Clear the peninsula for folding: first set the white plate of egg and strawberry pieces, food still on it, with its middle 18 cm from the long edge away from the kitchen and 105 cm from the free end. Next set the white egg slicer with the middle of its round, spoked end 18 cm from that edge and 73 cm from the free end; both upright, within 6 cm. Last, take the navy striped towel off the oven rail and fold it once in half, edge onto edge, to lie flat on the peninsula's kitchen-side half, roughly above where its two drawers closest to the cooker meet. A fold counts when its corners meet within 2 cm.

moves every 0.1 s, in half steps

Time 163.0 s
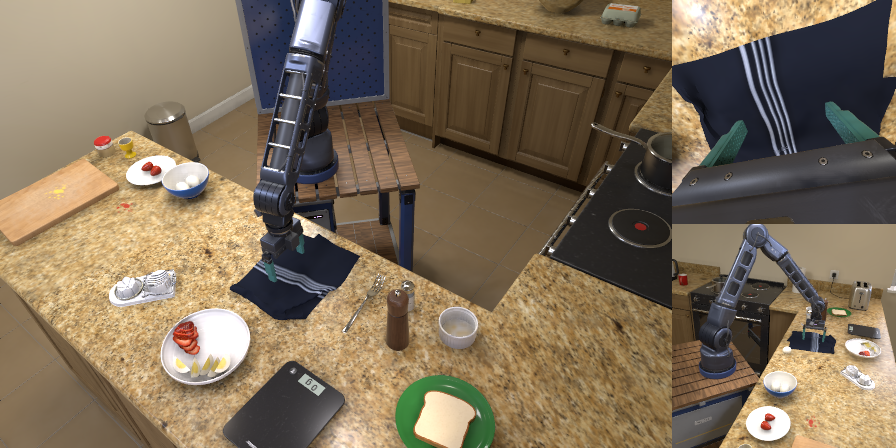C542 R449757498500600500558501582110e484612582

R507532515500520500500
R502542508
R500538502
R500526500
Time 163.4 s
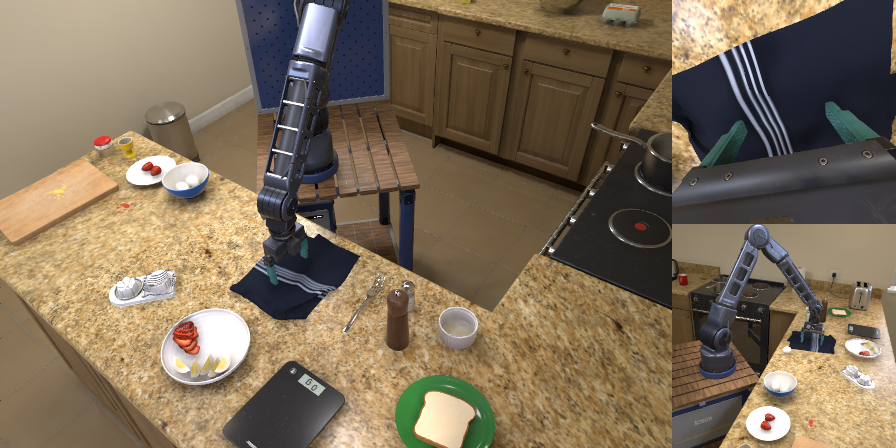C542 R450763500500600500563500578110e486614579

R500512500500500500500
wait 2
R501512496
R505510485
R510508469
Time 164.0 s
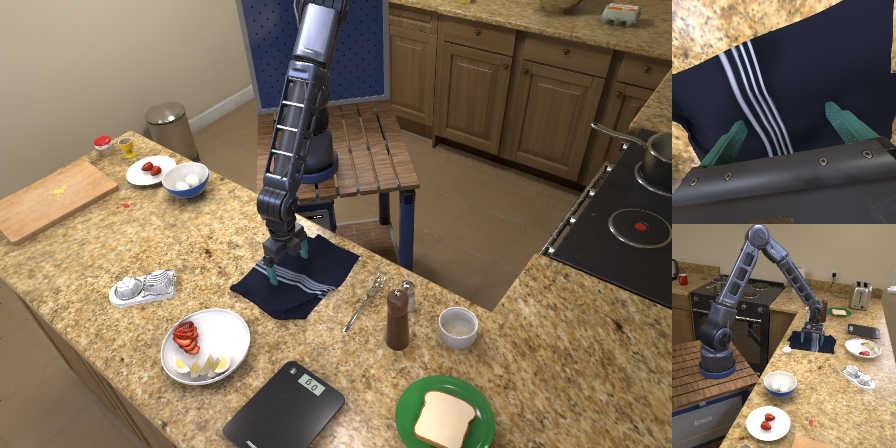C542 R450763500500600500563500578110e486614578

R517508450
R519506439
R519506441
R514508455500496500500
